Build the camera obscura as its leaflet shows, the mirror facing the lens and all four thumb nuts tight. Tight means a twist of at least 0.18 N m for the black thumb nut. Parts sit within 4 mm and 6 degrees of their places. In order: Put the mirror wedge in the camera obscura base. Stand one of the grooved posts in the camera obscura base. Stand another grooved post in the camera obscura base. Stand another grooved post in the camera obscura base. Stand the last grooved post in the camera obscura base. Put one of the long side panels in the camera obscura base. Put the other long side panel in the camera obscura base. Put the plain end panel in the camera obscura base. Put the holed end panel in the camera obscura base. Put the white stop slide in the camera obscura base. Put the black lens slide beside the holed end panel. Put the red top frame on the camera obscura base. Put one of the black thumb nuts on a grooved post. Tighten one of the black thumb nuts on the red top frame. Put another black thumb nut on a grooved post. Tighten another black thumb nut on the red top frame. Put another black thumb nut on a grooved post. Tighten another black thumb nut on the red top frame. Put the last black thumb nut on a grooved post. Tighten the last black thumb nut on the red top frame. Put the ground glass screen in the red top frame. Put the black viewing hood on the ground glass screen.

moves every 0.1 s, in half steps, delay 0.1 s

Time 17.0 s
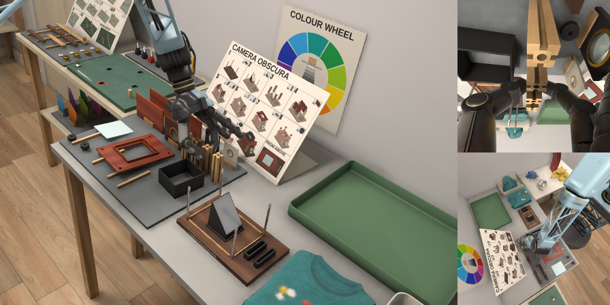C536 R502670480538587467570497572015t500480675i530613667m500518677r470613667e446518439

R500496500t500526488i500495503r500493504
R500480500r500494503e499490487
R501460498i500498501r500498501e492478479
R501430498i500497502r500497502e480460470
R498408499i500496502r500495502e471448461
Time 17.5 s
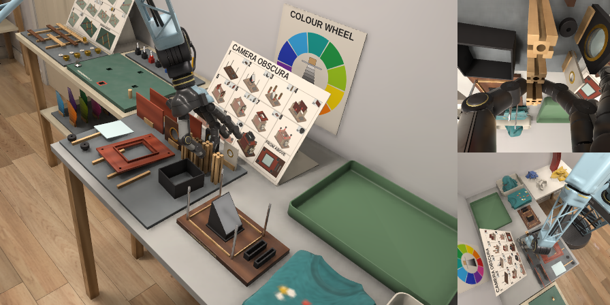C536 R502666480538587467570497572015t500480675i530606671m500518677r470603673e445515437

R504396484i500497502r500497501e467440451
R514398462r500498500e466440442
R526414435i500498501r500497501e472444434
R533438412i500500499r500495502e479454432
R535466402e486466440
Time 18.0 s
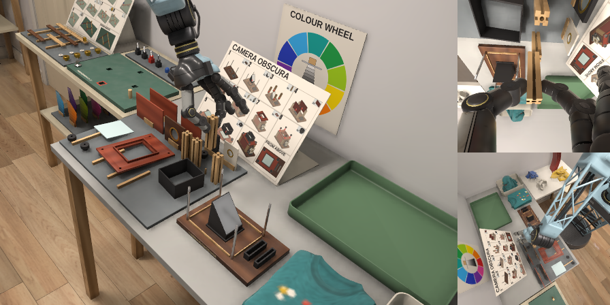C536 R506639470538587468569496572015t500480675i530601674m500518677r470598675e436497419

R535486406i500498500e494476452
R524506432i500495502e504490471
R515516461i500493503e507500488
R507514483e505504498
R502504494e502502501
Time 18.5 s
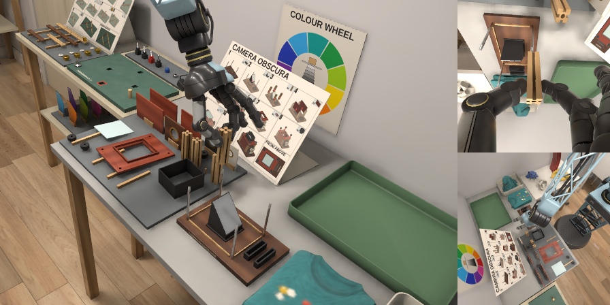C536 R513638451538587467570497572015t500480675i530596675m500518677r470595676e436495412

hold
hold
R495502487
R490504472
R488510456501500498500
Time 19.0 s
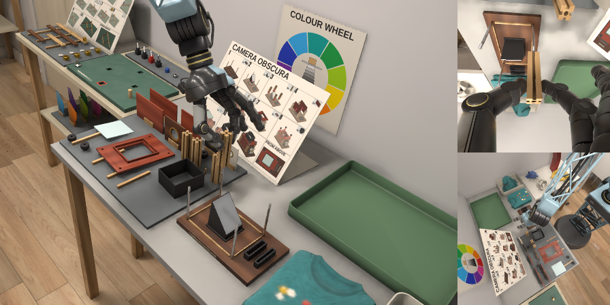C536 R512639449538587467570497572015t500480675i530595676m500518677r470595676e435494411

R490518448
R488530447
R488538456500502500500
R493552475e523518508
R499560491e534530517
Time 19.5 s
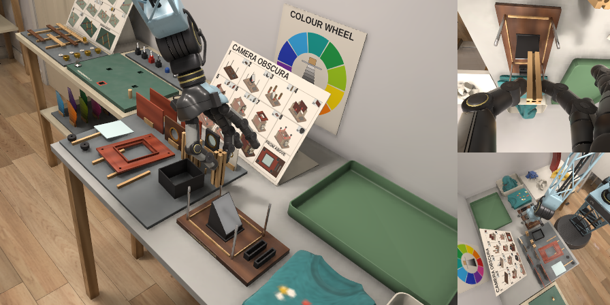C536 R509645437538586467570496571015t500480675i530595676m500518677r470595676e435493409

R502564501e537534525
R501560503e534534527
R499550502e525528524
R499538502e517522516
R499518502
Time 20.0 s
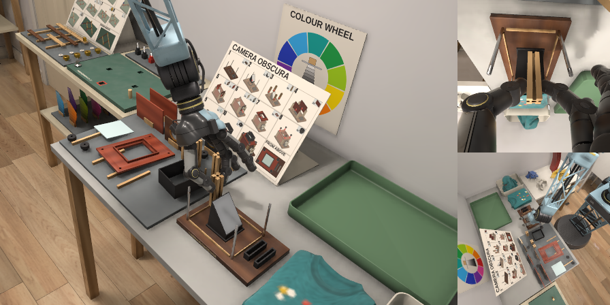C536 R510662437538586467570496571015t500480675i530595676m500518677r470595676e444503416

R500504500
hold
hold
R501500498
R502500494
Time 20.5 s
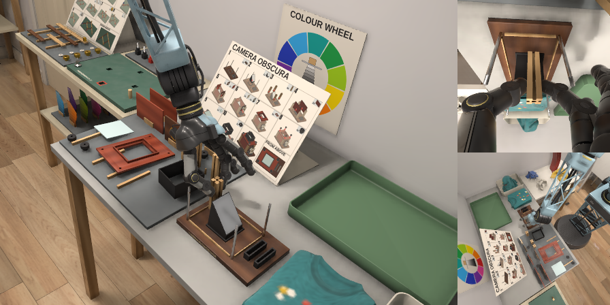C536 R510663437538586467570496571015t500480675i530595676m500518677r470595676e445503416

R504500491
R504500491
R503498493
R502498494
R502498494
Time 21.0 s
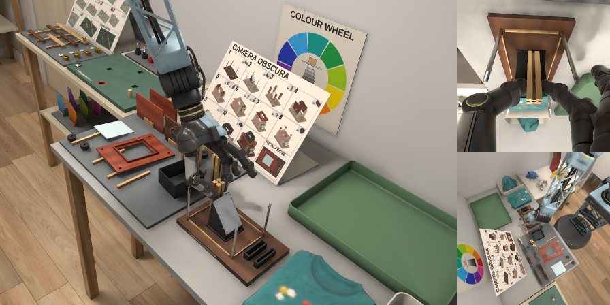C536 R510663435538586467570496571015t500480675i530595676m500518677r470595676e445503415

hold
hold
hold
R495488507
R491474511
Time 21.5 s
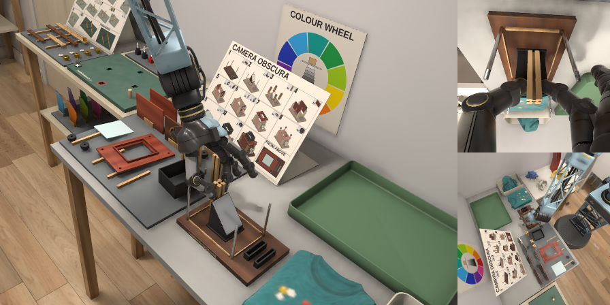C536 R510662435538586467570496571015t500480675i530595676m500518677r470595676e444502415

R491454511
R493440506
R497432503
R498434506
R504442517500500500500e477476477
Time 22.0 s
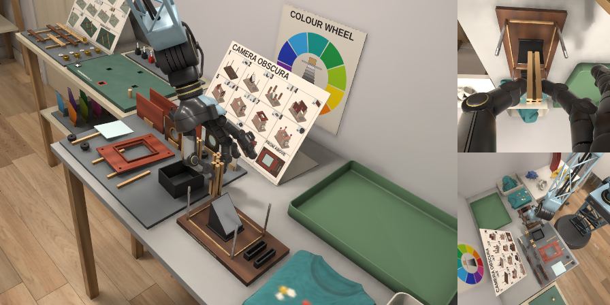C536 R509648437538586467570496571015t500480675i530595676m500518677r470595676e437495411

R510452533
R515464546
R516474555
R512486549
R509494534
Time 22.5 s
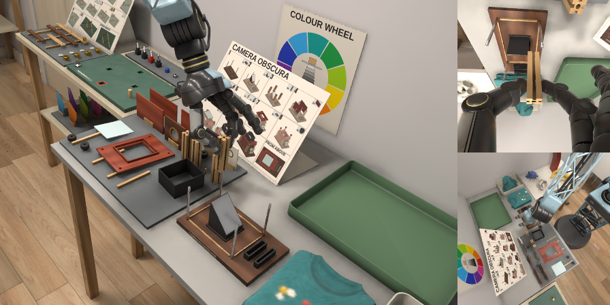C536 R512638448538586467570496571015t500480675i530595676m500518677r470595676e434493410

R506500518
hold
R500500500
hold
hold
R500504500
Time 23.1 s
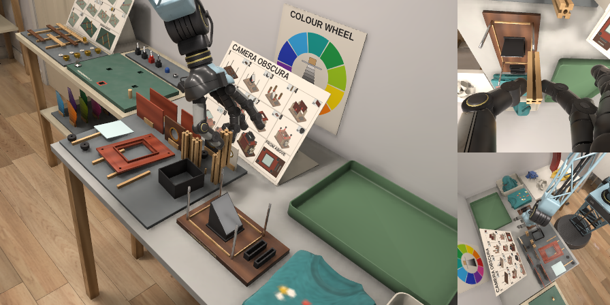C536 R513638451538586467570496571015t500480675i530595676m500518677r470595676e435494412

R500510500
R500512500
R502510501
R502510501
R500510500
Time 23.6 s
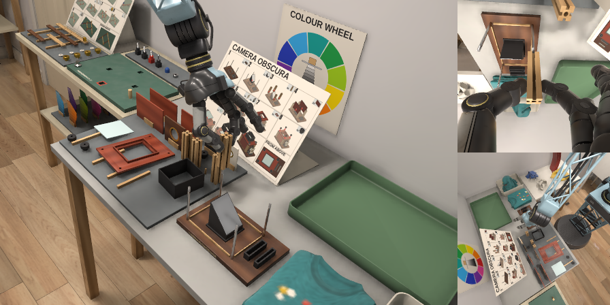C536 R513640451538586467570496571015t500480675i530595676m500518677r470595676e436495413

R501510498
R501506498
R503504499
R502502501
R499502502
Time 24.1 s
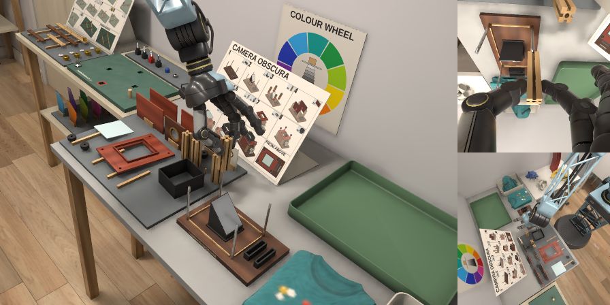C536 R513642451538586467570496571015t500480675i530595676m500518677r470595676e437496413

hold
R497502501
R499502497
R500500496
R501502498
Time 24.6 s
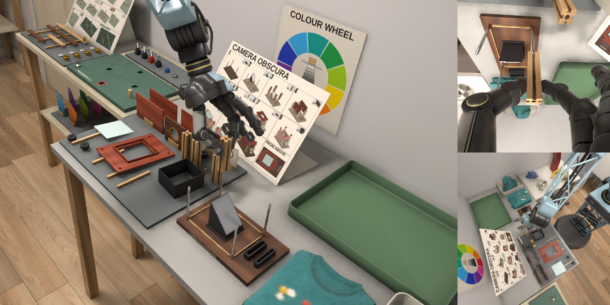C536 R513643451538586467570496571015t500480675i530595676m500518677r470595676e437496414

R504506502499500502500
R505510504
R505510504498500504500
R503508503
R501510503
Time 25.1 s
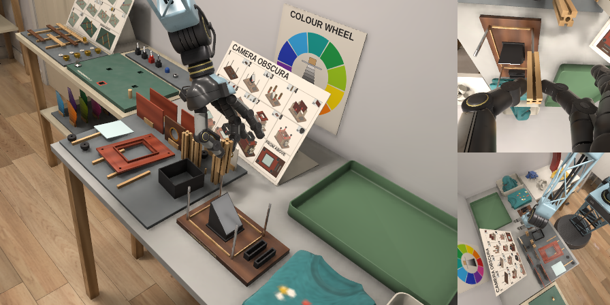C536 R514645451536587466570498571015t500480675i530595676m500518677r470595676e439498415

R500510500
R497510497502500496500
R497508497
hold
hold
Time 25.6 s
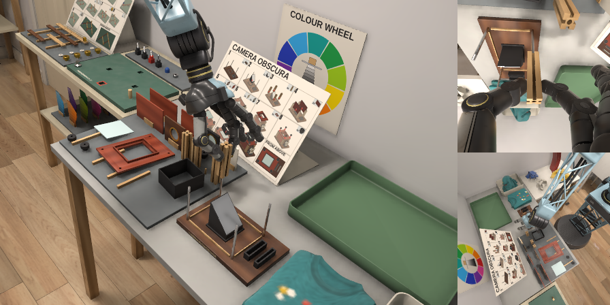C536 R513647451538587467570497571015t500480675i530595676m500518677r470595676e440499416

hold
R498518499e511508500
R499538497e520518509
R499562497501500498500e527530523
R496574500
R498572499
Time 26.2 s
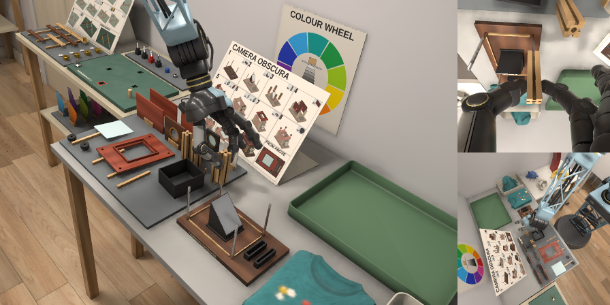C536 R513657451538586467570496571015t500480675i530595676m500518677r470595676e445505420

R501558498
R501540498
R500524500
R500514500
hold
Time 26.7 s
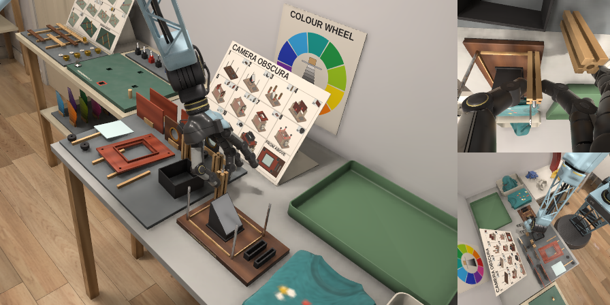C536 R513668451538586467570496571015t500480675i530595676m500518677r470595676e449511425

hold
Rt500520491m500468484
Rt500507498m500488496
R501502498t500499500m500500501
Rm500501500
Rt500499500
R500496500m500500499
R500476500t500497499m500502499
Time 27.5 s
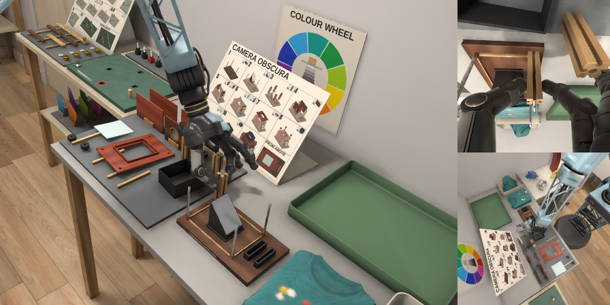C536 R513669451538586467570496571020t500478675i530595676m500521678r470595676e449511425

R500452500500504500500t500493500i500510495m500507500r500510495
R500438504500516500500t500491500i500517491m500508500r500517491e484474476
R501440513500532500500t500494501i500517491m500505500r500517491e494486484
R501458522499550502500t500498501i500516489r500516489
R502476531499564502500i500514490r500514489
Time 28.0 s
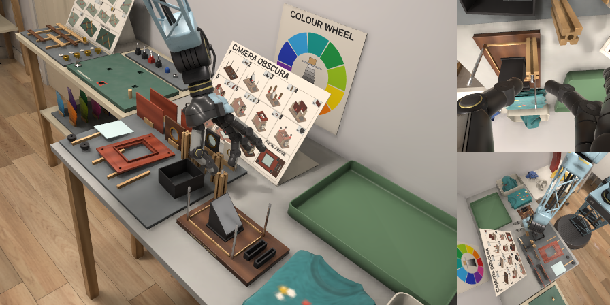C536 R513655453530587460584495554035t500470675i530613666m500528678r470613666e446507422

R503488534499568502500i500511491r500511491
R503492534499568502500
R501494533499568502500r500503497e535552526
R499498532499568502500e534552521
R500500530499568502500r500501499e533552519
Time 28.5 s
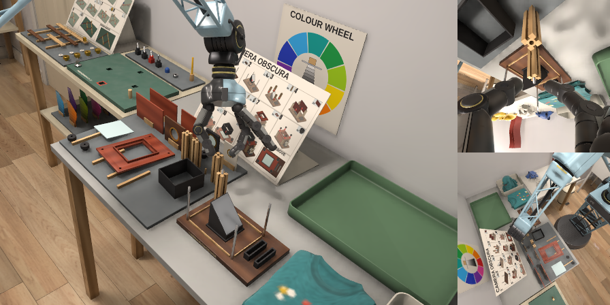C536 R512653462499587450600496492034t500471676i530624657m500528678r470624657e454519429

R502502531499568502500e534552517
R503508534500568500500e534552512
R501514533500566500500
R500518526499554502500
R500520520499538502500
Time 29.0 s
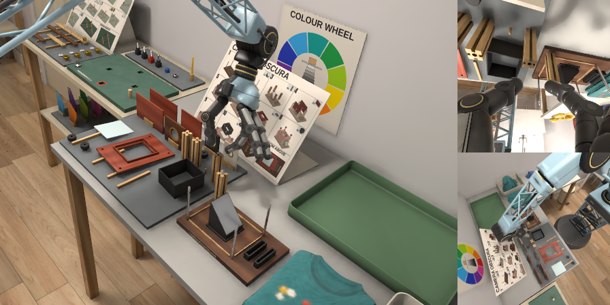C536 R512655470473586458580496440034t500471676i530624657m500528678r470625657e460529432

R500514511502520501500
hold
hold
R501500498500500500500
R501504498
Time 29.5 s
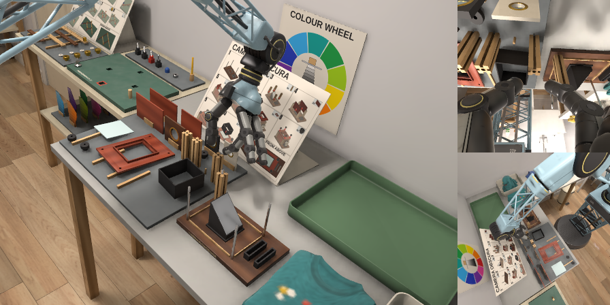C536 R512657472467586462572497430034t500471676i530624657m500528678r470625657e463534433

R501516498
R501530498
R503544499
R502552501
R500544500
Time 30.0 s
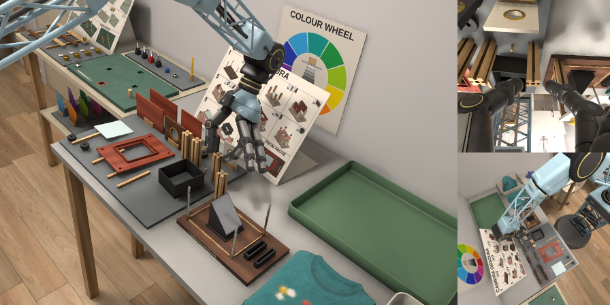C536 R512664472467586462572497430034t500471676i530624657m500528678r470625657e465537434

R498532499e509516499
R501514498
R501506498
hold
hold
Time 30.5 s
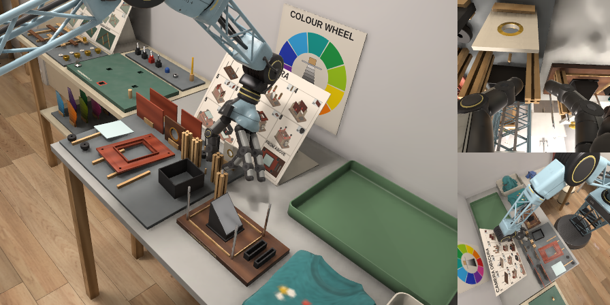C536 R512670472467586462572497430034t500471676i530624657m500528678r470625657e467542435

R500498500t500502500m500499501
Rt500505500m500496501
Rt500509500m500492500
Rt500511500m500490500
Rt500510500m500489500
Rt500506498i500498502m500490497r500498502
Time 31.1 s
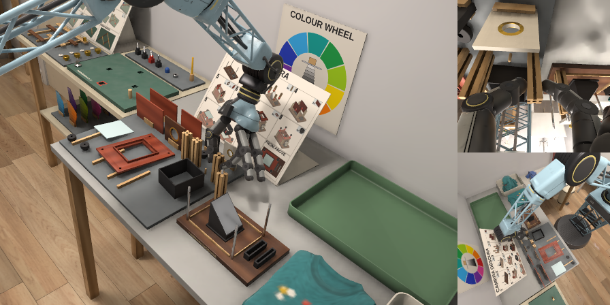C536 R512670472467586462572497430019t500479676i530624657m500521679r470625657e467542435

Rt500515493i500494505m500474488r500496504
Rt500524487i500493506m500461477r500493506
Rt500525487i500492506r500492506
Rt500526487i500492506m500461477r500492506
Ri500492506r500492506
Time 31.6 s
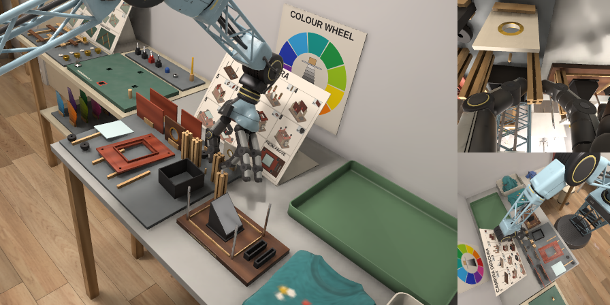C536 R512670472467586462572497430015t500481675i530615665m500518678r470616664e467542435

Ri500492505m500460477r500492505
Ri500492505r500492505
R500496500i500492505r500492505
R500478500i500492505r500492505
R499454497500504500500i500492504r500492505
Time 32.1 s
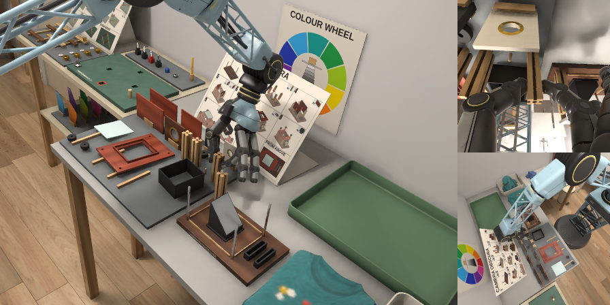C536 R512670472467586462572497430015t500481675i530604672m500518678r470605671e467542434

R497426488500526500500i500494503r500491504
R495412476500548500500
R491418464500560500500i500496502r500496502e492438438
R485432454500566500500e491438429
R479446448499568502500
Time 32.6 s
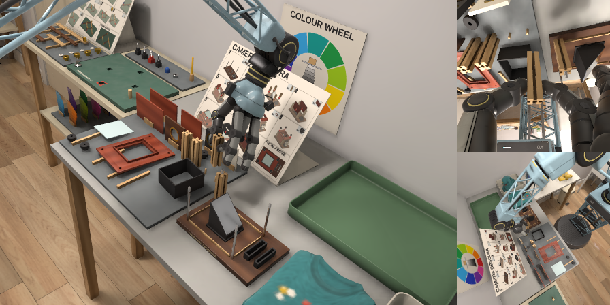C536 R510649465455587479536496407015t500481675i530596676m500518678r470595676e463525422

R475454442501570503500
R475460437501570503500
R474464433501568503500
R473470432500568500500
R470474427500568500500
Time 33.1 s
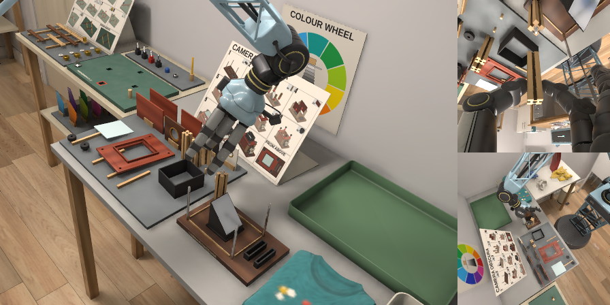C536 R503639449451587510473497404015t500481675i530595677m500518678r470595676e454507404

R466480421502568501500e450438429
R467488419501564503500e451446431
R472504434499548502500
R479516456500528500500
R490516478
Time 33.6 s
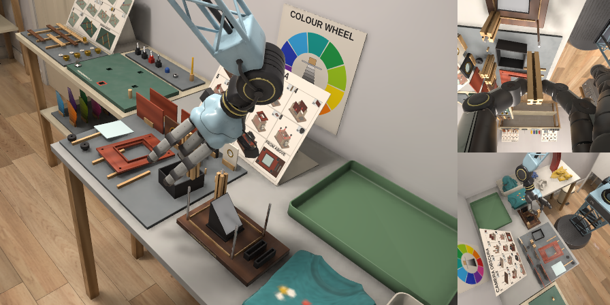C536 R496638431462586533431497428015t500481675i530595677m500518678r470595676e443495389

hold
hold
R501500503497500501500
R500500500
R500500500500500500500
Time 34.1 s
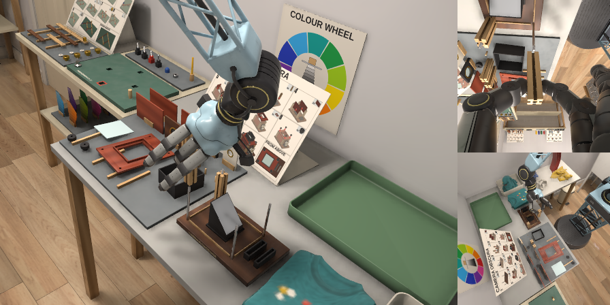C536 R495638430462587533430496429015t500481675i530595677m500518678r470595676e443495389

hold
R500504500
R500510500498498504500
R501512498
R501512498498498504500
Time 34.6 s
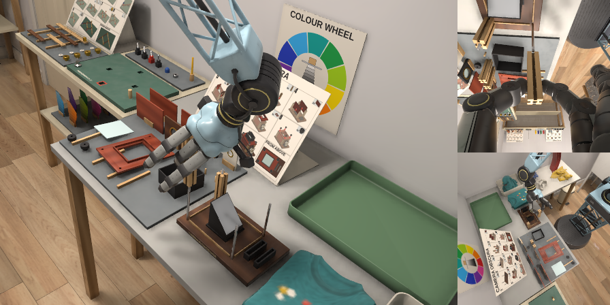C536 R496640430460586532431495428015t500481675i530595677m500518678r470595676e445497390

R498510499
R500510500
R502506501
R503502499
hold
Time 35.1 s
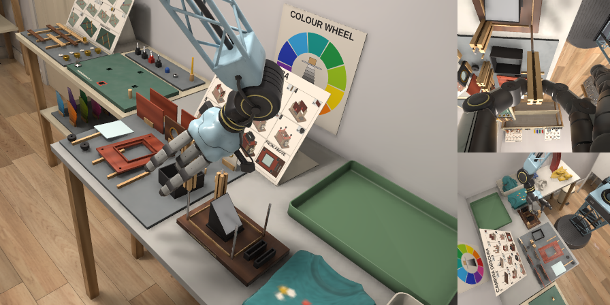C536 R496642430459586531431494428015t500481675i530595677m500518678r470595676e447498390

R498500499
R497502501
R497500501
R498500499
R499500497
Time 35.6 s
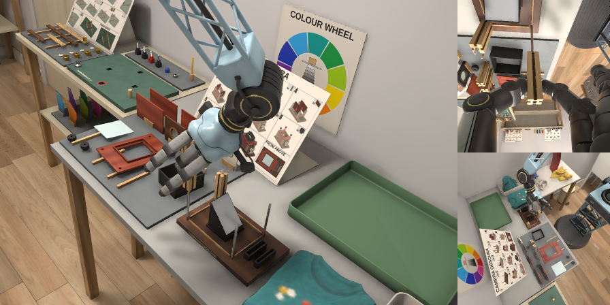C536 R495642430459586531431494428015t500481675i530595677m500518678r470595676e447498390

R499502497
R500506500
R500508500501500498500
R499510497
R497510497503500497500
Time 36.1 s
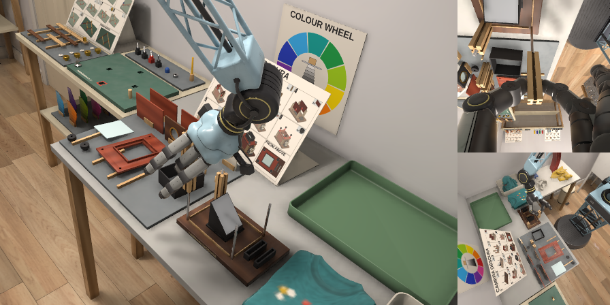C536 R495644430460586532431495428015t500481675i530595677m500518678r470595676e447498390

R499510497
R500508500500500500500
R501508503497500501500
R503508503497500503500
hold
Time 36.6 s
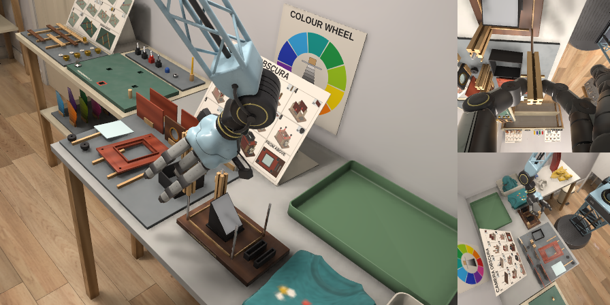C536 R495646430460586532431495428015t500481675i530595677m500518678r470595676e449500390

hold
hold
hold
R499518502
R501540503
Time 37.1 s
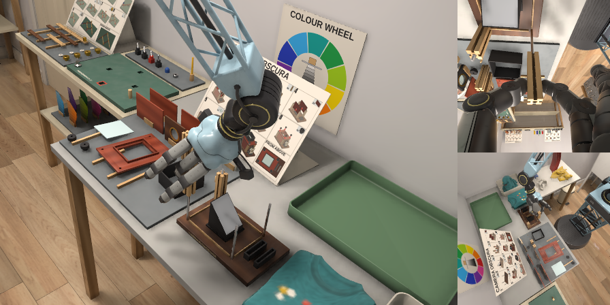C536 R496648430460586531431494428015t500481675i530595677m500518678r470595676e450501391

R502564501
R502580501497500501500e547544502
R500574500
R500558500
R500540500
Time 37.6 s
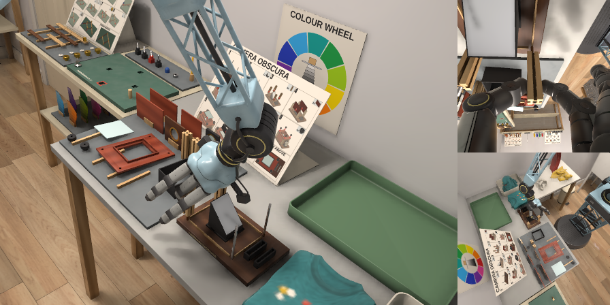C536 R496666430459586530432493427015t500481675i530595677m500518678r470595676e461511392

R500526500
R500512500
hold
R500500500
hold
Rt500519492m500468484
R500502500t500507498m500488496
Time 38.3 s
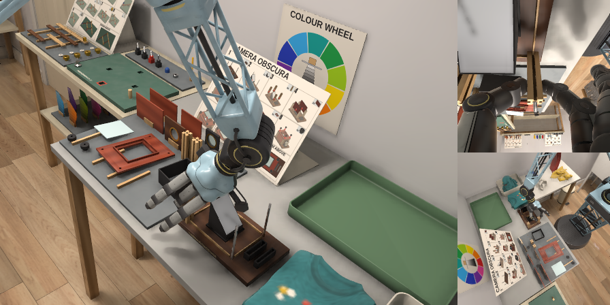C536 R496669430459586531431493428016t500480675i530595677m500519678r470595676e462513392

Rt500499500m500500501
R500504500m500501500
Rt500499500
Rm500500499
R499494502t500497499m500501499
R497474501t500492500i500510495m500506500r500510495
R498450504t500490500i500517491m500508500r500517491
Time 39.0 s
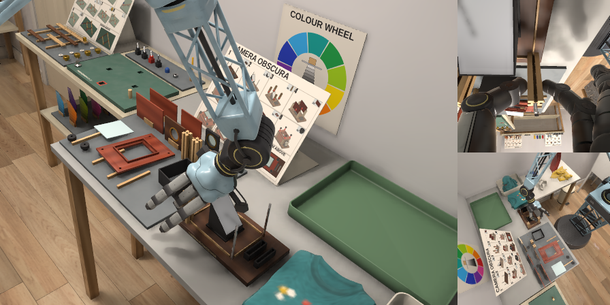C536 R496670430459586530431493428021t500478675i530595677m500522678r470595676e462513392

R501428529t500494501i500521487m500506500r500519489
R503420560i500519487m500502500r500515490
R503440595501500498500r500511492
R500468622i500508493r500509492e486496542
R500490637503502499500i500504496r500507494
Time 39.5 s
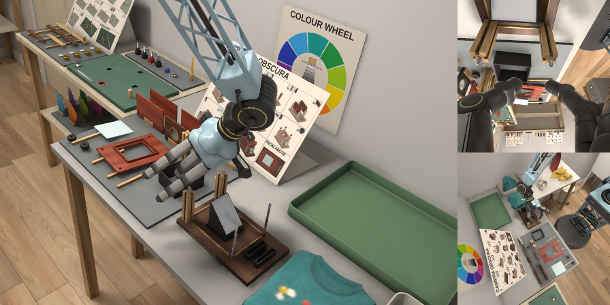C536 R496652446460586531431494428035t500470676i530621660m500528678r470619662e453505400

R501500640i500503497r500505496
R501508635503500497500
R501516624
R500524591i500505496
R501528555503502499500
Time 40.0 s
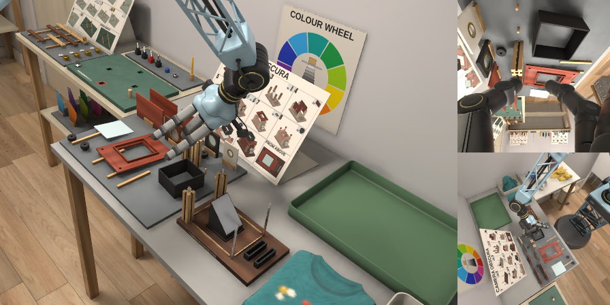C536 R496654481461586532431495428035t500470676i530621660m500528678r470623659e455512416

R501518522i500503497
R502506505
hold
hold
R503514499
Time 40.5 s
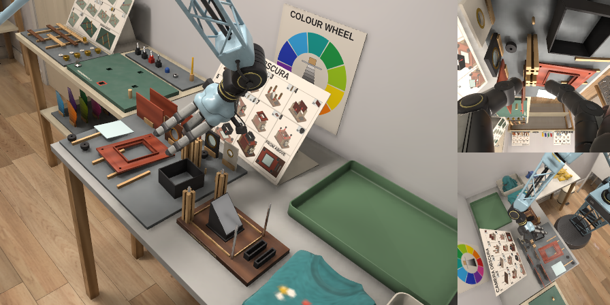C536 R496657486462586533430496428035t500470676i530625657m500528678r470623659e456514417

R503530499501500498500
R503546499
R500552500
R500544500
R499532497e515518500
